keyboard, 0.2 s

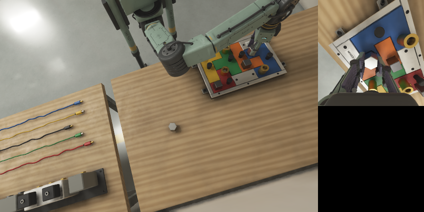R 300 704 460, 0 100 0, -23 0 -97, 32. Base. Camera 769, -16 94 29, 99 16 0

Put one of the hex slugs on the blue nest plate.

> d1 f2 x31
